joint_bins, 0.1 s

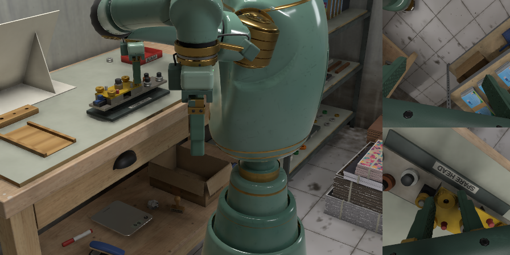R joints 119 38 -119 126 -107 81 -131, 377 -153 104, 0 0 -100, -19 98 0, 33. L joints 111 15 67 111 24 128 3, 185 577 276, 0 0 -100, 0 100 0, 110. Torso joints 332. Base. Camera 181 1317 638, 2 -90 -43, -100 -1 -1

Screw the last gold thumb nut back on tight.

130 127 126 127 130 126 96 75 128 128 128 128 128 128 128 255 128 128 128 128
